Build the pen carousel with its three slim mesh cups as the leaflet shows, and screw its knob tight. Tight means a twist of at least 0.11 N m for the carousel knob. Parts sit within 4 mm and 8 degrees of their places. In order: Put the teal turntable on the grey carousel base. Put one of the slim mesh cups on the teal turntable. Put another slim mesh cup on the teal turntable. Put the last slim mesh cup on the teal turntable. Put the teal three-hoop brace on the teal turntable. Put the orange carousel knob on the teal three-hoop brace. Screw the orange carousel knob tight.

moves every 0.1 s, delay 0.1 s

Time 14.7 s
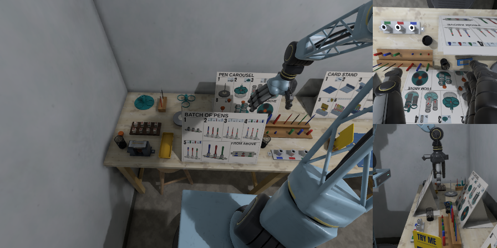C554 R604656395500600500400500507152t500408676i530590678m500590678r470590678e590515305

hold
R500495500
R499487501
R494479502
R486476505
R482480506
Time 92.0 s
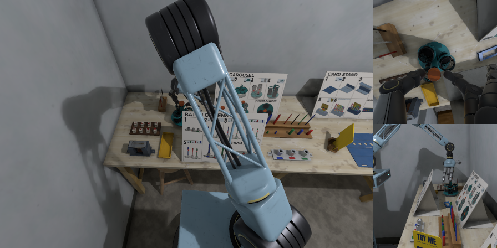C554 R492683425500600500596500472043t500465676i530621660m500532678r470621660e499541334

R500500500500455500500i500501499
R500500501500456500500
R500500500500456500500i500501499
R500499500500456501500i500504496r500503497
R500499500499455501500r500503497
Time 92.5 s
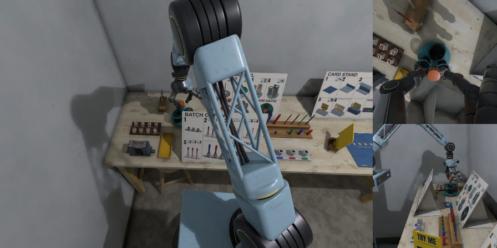C554 R492683425501600500581499559044t500465676i530621660m500532678r470619662e511538339

R500500501500455500500r500503497
R500500501500456500500i500504496r500503497
R500500500500456500500r500503497
R500500500500455500500r500504496
R500501499500455500500
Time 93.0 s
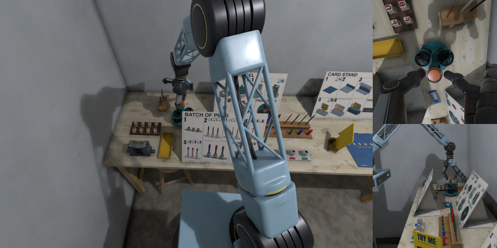C554 R493682425500600500520500598044t500465676i530622660m500532678r470616664e520537342

R499500499499456500500r500506495
R500500499499456500500
R500500500500456500500
R500500499500455501500r500505496
R499500499500455500500r500505496
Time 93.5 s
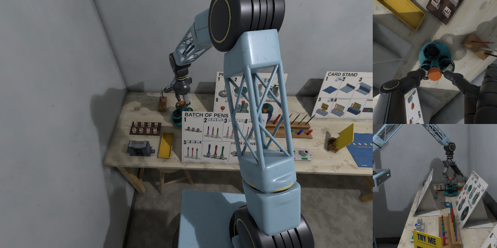C554 R492683425500600500435500576044t500465676i530622660m500532678r470618663e532538346

R500500500500456500500r500505496
R500500500500456500500r500504496
R501499500500456500500r500503497
R501499499499455500500t500502500i500503497m500499500
R500500499499455500500t500505500m500495500
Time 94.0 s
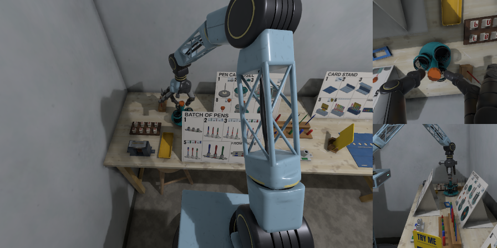C554 R492682425500600500400500504044t500465676i530622660m500532678r470624658e542540350

R500501500500459500500t500509500m500492500
R500500500500474500500t500501500m500498500
Rt500504499i500502498m500495499r500498502
Rt500507498i500499501m500491497r500493506
Rt500509498i500495504m500488497r500493506
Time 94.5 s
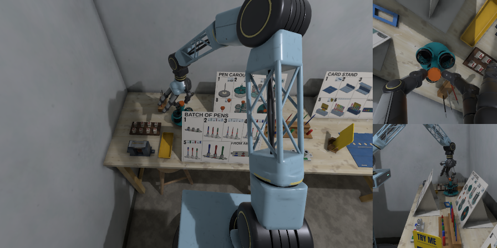C554 R492682425500600500410500457032t500471676i530620661m500525677r470624658e547542352

R500500500500503501500i500493506r500492506
R500500500500518501500i500492506r500492506
R500500500500535500500i500493505r500492506
R500500500500544499500t500507498r500492505
R500500500500545500500i500499501r500492505
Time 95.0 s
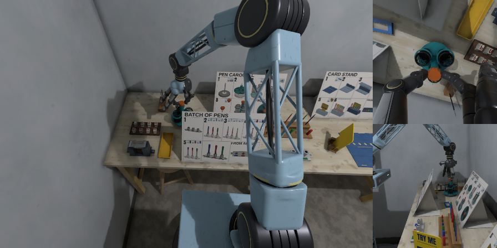C554 R492683425500600500402500482028t500473675i530610669m500524677r470613667e544541351

R500500500500545500500r500492505
R500500500500544500500r500492505
R500500500500544500500m500490497r500492504
R500500500500544500500
R500501500500545500500
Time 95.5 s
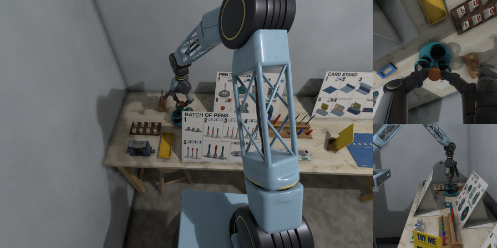C554 R492683425499600500425500566028t500473675i530608670m500524677r470599675e532538346

R500501500500545499500r500496501
R500500500500544499500
R500500500500544500500
R501500500500544500500
R501500500500544500500
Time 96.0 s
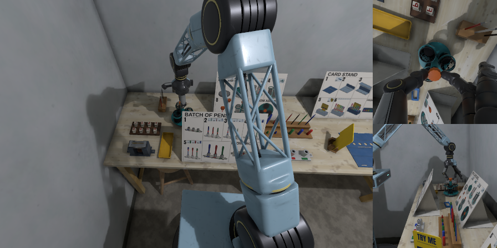C554 R492683425500600500489500599028t500473675i530608670m500524677r470594676e524538343

R501500500500545500500
R501500500500545500500
R501500500500544499500
R501500500500544499500
R501500499500544500500
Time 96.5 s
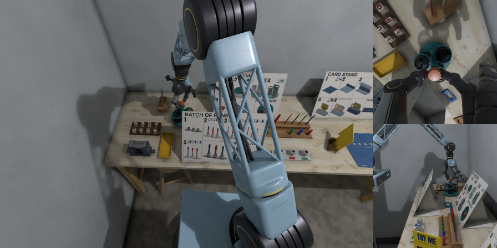C554 R492683425500600500571500571028t500473676i530608670m500524677r470594676e511538339

R501500499500544500500
R501500499500545500500
R501500499500545499500
R501500499500544499500
R501500499500544500500
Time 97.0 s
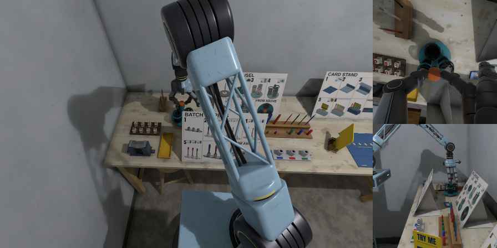C554 R492683425500600500600500496028t500472676i530608670m500523677r470594676e501540335

R500500499500544500500
R500500499500542500500t500506499m500493498
R500500499500528499500t500502499m500498499
R500500500500512499500t500499500m500501500
hold
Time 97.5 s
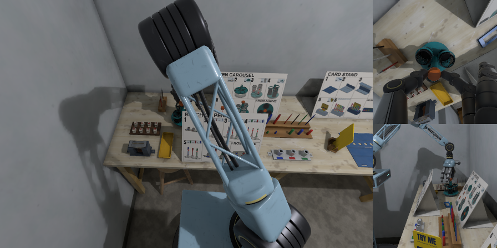C554 R492683424500600500578500437028t500472676i530608670m500524677r470594676e494543333

Rt500499500m500501500
Rt500499500m500501500
Rt500497500i500501499m500504500r500502499
Rt500494500i500506496m500506500r500511495
R500500499500498500500t500496500i500510493r500520489
R501500500500484500500i500510492
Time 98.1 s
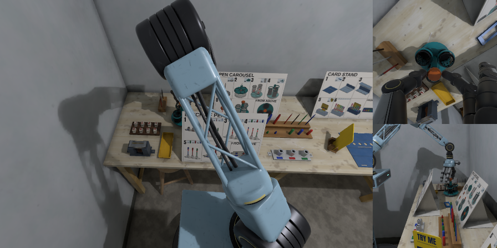C554 R492683425500600500576500435037t500468676i530610669m500528677r470597675e494543333

R501500501500467500500i500507494m500502501r500515490
R502500502500457501500i500505496r500511492
R501500501500455501500i500504496r500509493
R500499500500455500500i500505496r500506495
R500499500500455500500i500506494r500504497
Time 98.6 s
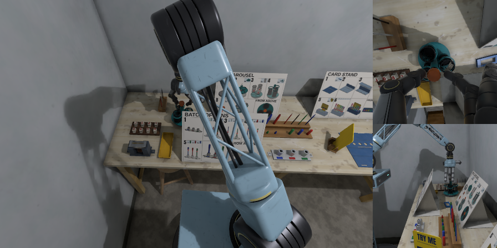C554 R493683425500600500600500495043t500466676i530619662m500532678r470621660e503540336

R500500500500455500500
R501500500500456500500
R500499500500456501500i500503497
R500499500500456501500i500503497
R500500501500455500500i500503497
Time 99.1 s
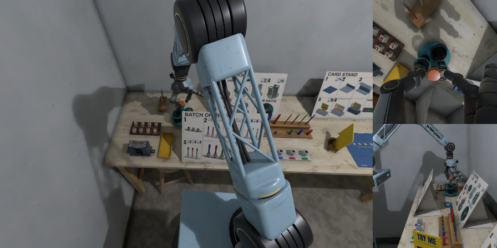C554 R493683425500600500577500564043t500466676i530619662m500532678r470625657e512538339

R500500500500455500500
R499500500499456500500i500503497
R500500500499456500500i500503497
R500500500500456500500
R500500500500456501500
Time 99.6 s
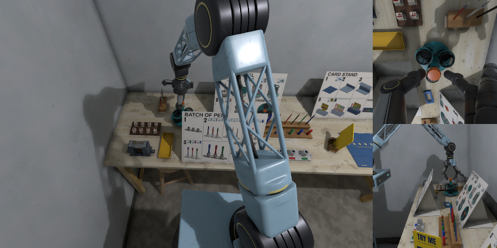C554 R492683425500600500506500600043t500466676i530617664m500532678r470625657e521538343

R500500499500455501500
R500500500500455500500i500506495
R499500499500456500500
R500500500500456500500
R501500500500456500500i500505496
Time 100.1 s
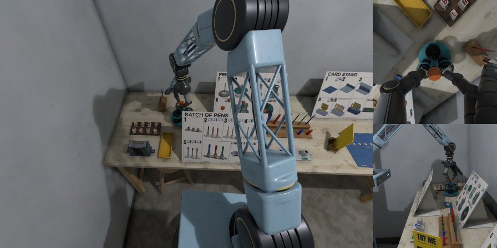C554 R492683425500600500431500572043t500466676i530617663m500532678r470625657e532538346

R500500500500456500500i500505496
R500499499500455500500i500505496
R501500499500455500500t500501500i500504496m500498500
R501500499499456500500t500505500m500494500
R499500499499458500500t500508500
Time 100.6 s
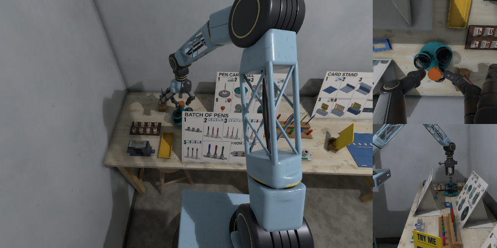C554 R492683425500600500400500498043t500466676i530623659m500532678r470625657e542540350

R499499500500472500500t500505500m500494500
Rt500505500m500494500
Rt500501499m500498499
Rt500504499i500497503m500494498r500498501
R501500500500502500500t500507497i500493506m500490496r500494505
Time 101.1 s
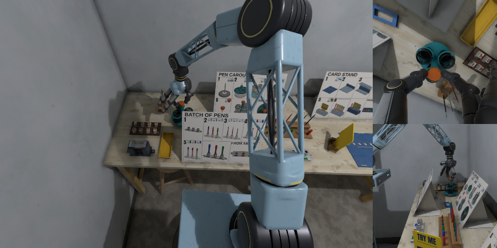C554 R492683425500600500409500458030t500471676i530624657m500525679r470625657e547542352

R500500500500516500500t500508498i500493506m500489497r500493506
R500499500500533500500t500508498i500492506m500488497r500492506
R500499500500543500500i500492506r500492506
R500499500500545500500i500492506r500492506
R500500500500545500500i500492505m500489496r500492505
